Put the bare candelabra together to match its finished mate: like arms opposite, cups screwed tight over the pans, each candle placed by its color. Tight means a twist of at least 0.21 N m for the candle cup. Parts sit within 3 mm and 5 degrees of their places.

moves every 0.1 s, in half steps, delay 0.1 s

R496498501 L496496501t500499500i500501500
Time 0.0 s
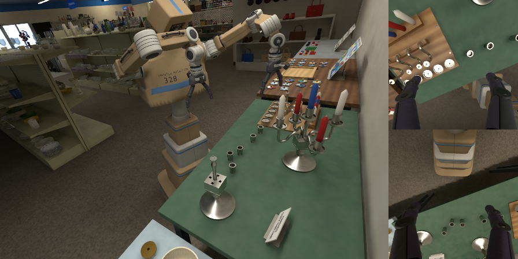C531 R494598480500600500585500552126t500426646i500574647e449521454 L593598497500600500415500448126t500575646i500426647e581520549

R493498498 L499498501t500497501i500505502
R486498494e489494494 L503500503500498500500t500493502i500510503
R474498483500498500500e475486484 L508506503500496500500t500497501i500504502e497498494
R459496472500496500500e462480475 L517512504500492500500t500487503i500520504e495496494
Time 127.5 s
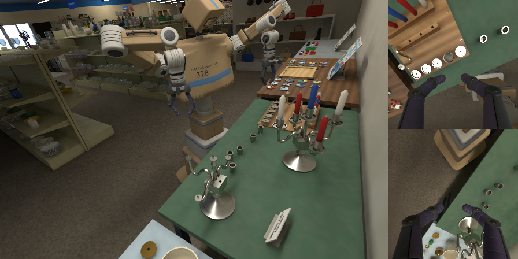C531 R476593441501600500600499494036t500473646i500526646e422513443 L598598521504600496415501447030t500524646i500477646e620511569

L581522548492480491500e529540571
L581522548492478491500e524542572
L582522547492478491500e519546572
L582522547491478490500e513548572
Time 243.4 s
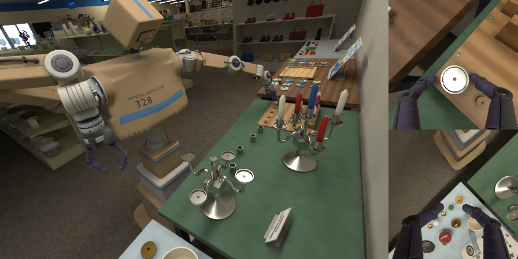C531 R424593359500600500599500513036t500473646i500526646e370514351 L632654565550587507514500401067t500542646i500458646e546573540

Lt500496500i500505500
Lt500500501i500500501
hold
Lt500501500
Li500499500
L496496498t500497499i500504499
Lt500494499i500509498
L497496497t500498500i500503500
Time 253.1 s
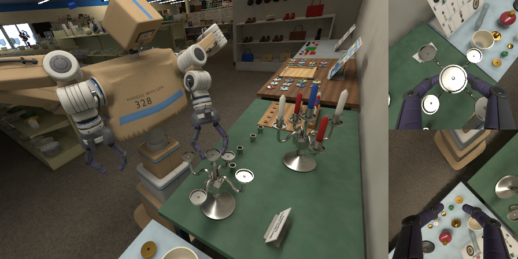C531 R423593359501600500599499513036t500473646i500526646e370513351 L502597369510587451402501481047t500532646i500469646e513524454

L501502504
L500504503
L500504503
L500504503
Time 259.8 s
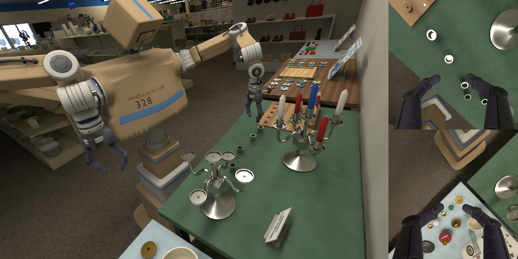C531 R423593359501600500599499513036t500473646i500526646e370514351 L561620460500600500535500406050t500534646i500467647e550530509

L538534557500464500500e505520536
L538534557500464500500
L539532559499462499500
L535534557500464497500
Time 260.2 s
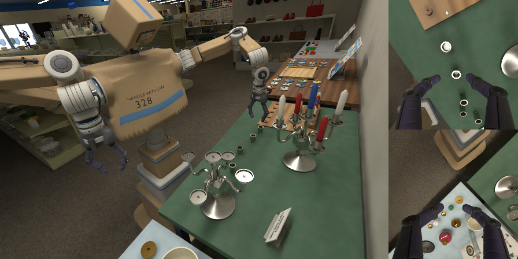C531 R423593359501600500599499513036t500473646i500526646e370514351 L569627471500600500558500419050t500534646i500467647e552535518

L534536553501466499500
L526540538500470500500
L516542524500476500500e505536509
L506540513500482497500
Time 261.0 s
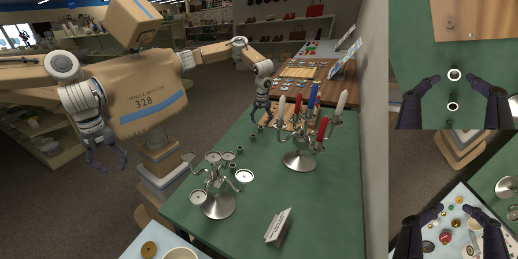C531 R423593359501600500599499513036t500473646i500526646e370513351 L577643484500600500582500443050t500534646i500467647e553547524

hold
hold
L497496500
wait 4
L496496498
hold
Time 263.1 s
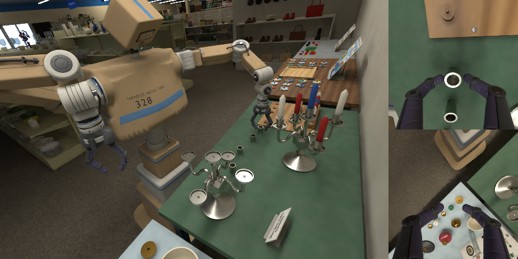C531 R423593359501600500599499513036t500473646i500526646e370513351 L577651482500600500583500444039t500529645i500474646e554551521

hold
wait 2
Lt500498499i500504499
Lt500494499i500509498
L497498500t500498499i500503499
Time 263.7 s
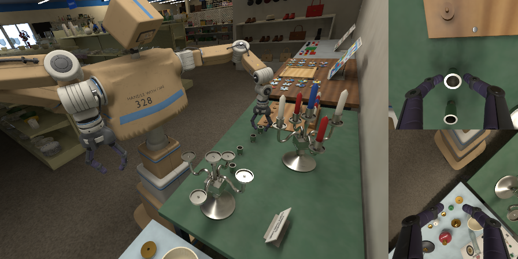C531 R423593359501600500599499513036t500473646i500526646e370513351 L577652482500600500583500444039t500528646i500473647e554551521

Lt500495499i500506498
L497496500t500501501i500497501
hold
hold
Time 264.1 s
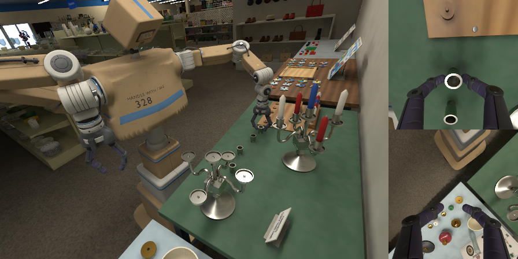C531 R423593359501600500599500513036t500473646i500526646e370513351 L577652482500600500583500444029t500524645i500478645e554551521

hold
Lt500495500i500504500
hold
Lt500494500i500505500
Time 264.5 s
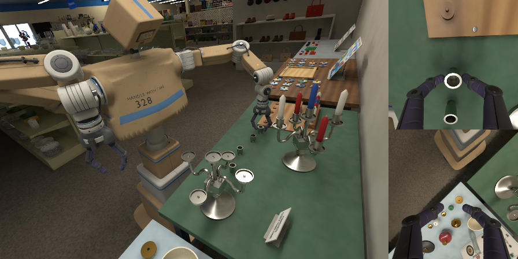C531 R423593359501600500599500513036t500473646i500526646e370513351 L577652482500600500583500444030t500523646i500477646e554551521

Lt500499500i500505500
Lt500494498i500509498
Lt500487495i500518493
Lt500481492i500525489
hold
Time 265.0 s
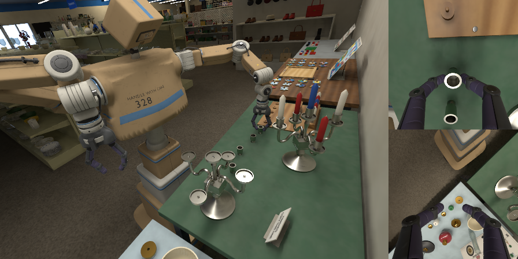C531 R423593359501600500599499513036t500473646i500526646e370513351 L577652482500600500583500444025t500521646i500480647e554551521

Lt500482493i500525489
hold
hold
L499492501
L499484501
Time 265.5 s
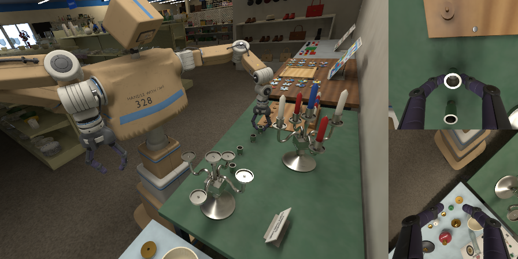C531 R423593359501600500599500513036t500473646i500526646e370513351 L577652482500600500583500444023t500520646i500480646e554551521

L497470500
L497458500
L496446498500498500500
L493442495500494500500
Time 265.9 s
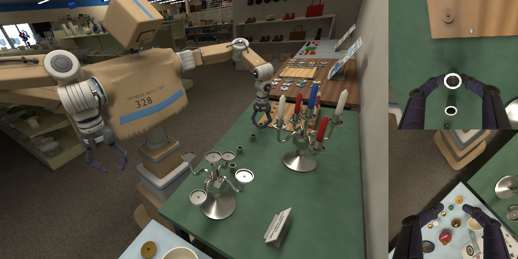C531 R423593359501600500599500513036t500473646i500526646e370513351 L577646482500600500583499444023t500520646i500480646e553549522

L482446486500484500500
L470452476500474500500
L462454470500468500500
L461454465500464500500
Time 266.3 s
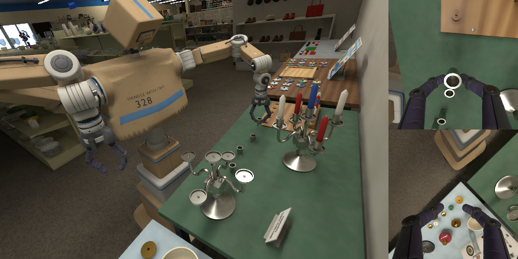C531 R423593359500600500599500513036t500473646i500526646e370513351 L572634477501600499591499459023t500520646i500480646e553543523

L460456464501462501500e499472474
L458456465500462503500e497466470
L457456466500462503500e495462470
L459456467500462500500e495464470
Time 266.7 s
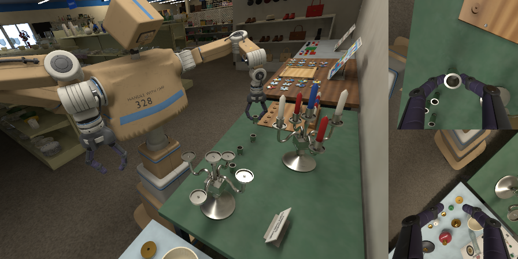C531 R423593359501600500599500513036t500473646i500526646e370514352 L565626471501600499598499482023t500520646i500480646e552539520

L459458467500462500500e493468468
L458456465499462501500e492464467
L458456465499462501500e489464467
L459456467500462500500e488464465
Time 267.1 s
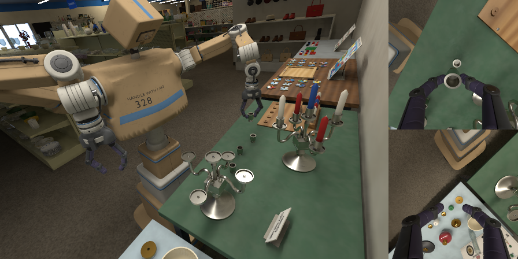C531 R423593359501600500599500513036t500473646i500526646e370513351 L557618464501600499600499509023t500520646i500480646e551531515

L458456468501462501500e485464465
L459456467500462503500e483464467
L459456467499462501500e481462466
L459456467500462500500e478462466
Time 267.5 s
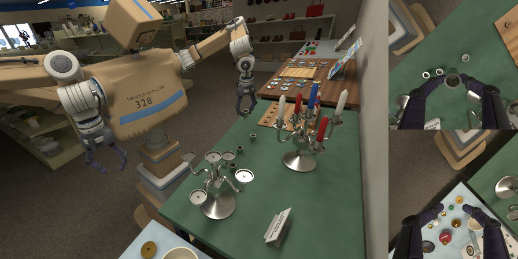C531 R423593359501600500599500513036t500473646i500526646e370514351 L548609456501600500593499536023t500520646i500480646e548523508

L458456468500462500500e479468465
L459460469499464501500e478470469
L466464474499470501500e476468473
L473470479499474501500e479476476
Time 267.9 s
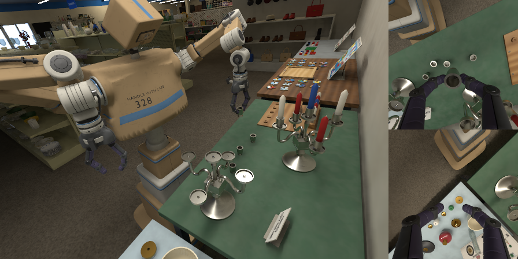C531 R423593359501600500599499513036t500473646i500526646e370513351 L540601449501600500581499559023t500520646i500480646e543516502

L481478485500482500500
L488486492500490500500
L493494498
L497498503499498501500
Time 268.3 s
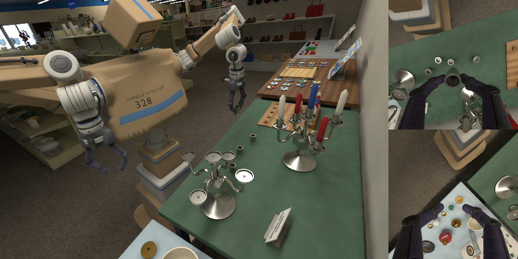C531 R423593359501600500599499513036t500473646i500526646e370514351 L537597446501600500574499568023t500520646i500480646e540512498

L500498503
hold
B501499499
B506493490
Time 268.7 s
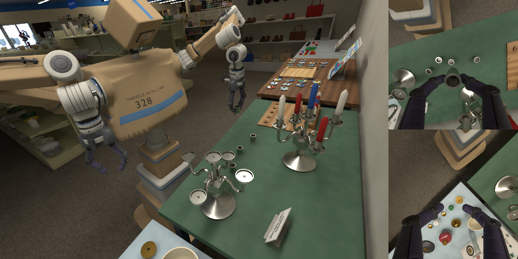C531 R423593359501600500599499513036t500473646i500526646e370514351 L537597446501600499573500568023t500520646i500480646e540512499

B515484476
B523475464
B526472460
B522477467
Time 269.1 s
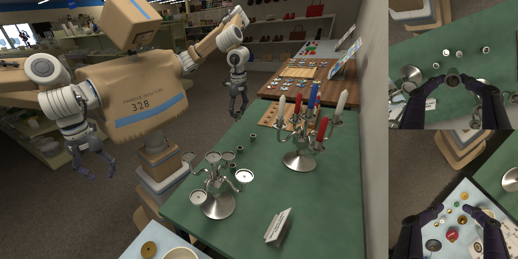C531 R415593349500600500600500505036t500473646i500526646e364514347 L535597428500600499578500562023t500520646i500480646e542512484

B513487481
hold
hold
hold
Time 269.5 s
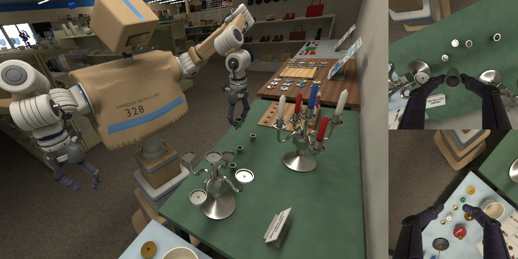C531 R409593344501600500600499501036t500473646i500526646e356513343 L532597417501600499581500559023t500520646i500480646e543512469

hold
hold
hold
L498498504500500500500
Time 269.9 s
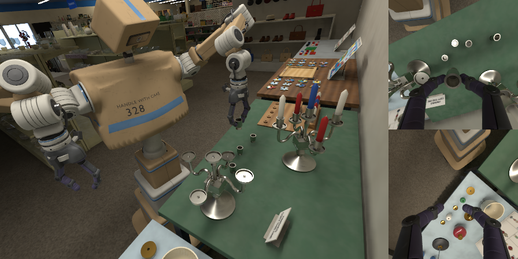C531 R409593343501600500600499501036t500473646i500526646e356514343 L532597416501600499581500559023t500520646i500480646e542512468

hold
hold
hold
L495498497500498500500
L491500490500494500500
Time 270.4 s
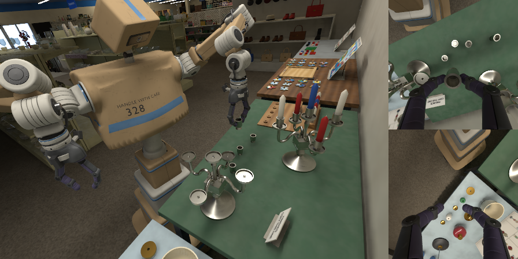C531 R409593343501600500600499501036t500473646i500526646e356514343 L532597416501600500581500559023t500520646i500480646e542512468

L481502476500490500500
L474504465500486500500
L467506454499480499500
L463508447497478500500
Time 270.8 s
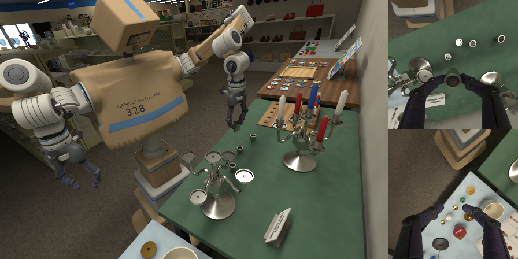C531 R409593343501600500600499501036t500473646i500526646e356514343 L529598412501600500577500564023t500520646i500480646e540513463

L462508443499476501500
L462506445499478501500
L463508447500478500500
L469510453499480499500
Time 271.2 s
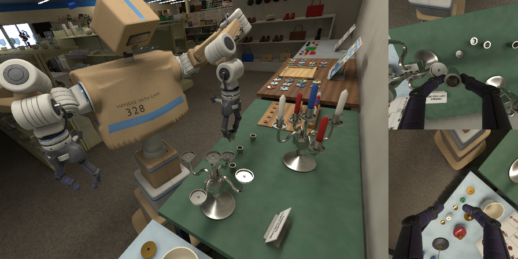C531 R409593343501600500600499501036t500473646i500526646e356514343 L522600400500600500565500576023t500520646i500480646e535515451

L479516468497486500500
L488522484497492500500
L496524496
L499520501
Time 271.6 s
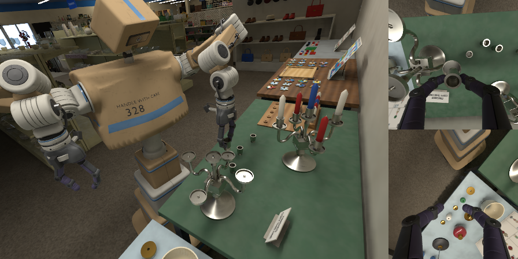C531 R409593343501600500600499501036t500473646i500526646e356514343 L517604392501600500557500582023t500520646i500480646e530519443

L500512503e497504494
L500506503t500483494i500526488
hold
hold
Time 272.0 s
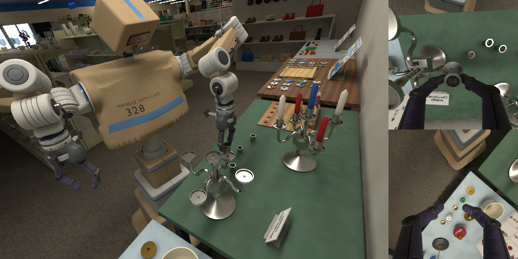C531 R409593343501600500600499501036t500473646i500526646e356514343 L516608391501600500557500582023t500520646i500480646e530520442

hold
L500498503
hold
L501500504
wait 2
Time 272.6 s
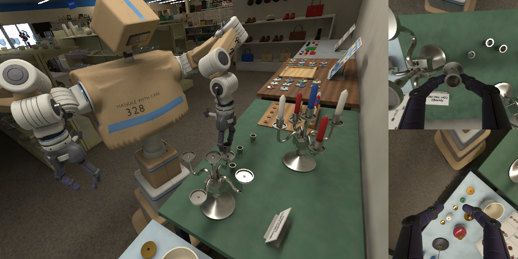C531 R409593343501600500600499501036t500473646i500526646e356514343 L517608391501600499557500582023t500520646i500480646e530520442

hold
L501498501
L503500500
L503502500
L501502501
